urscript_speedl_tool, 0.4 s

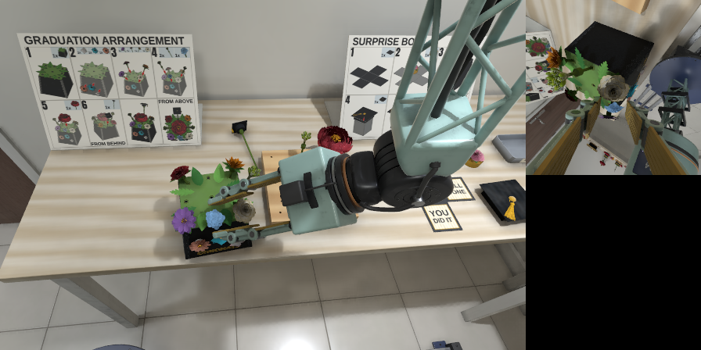R -43 513 285, -76 64 12, 21 41 -89, 52. Base. Camera 671, 5 80 60, 100 -6 0

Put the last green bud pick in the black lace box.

speedl(in_tool([-0.009, -0.024, -0.102, -0.23, 0.08, -0.30]), a=5)
rq_move(180)
set_base([0.000, 0.000, 0.000])
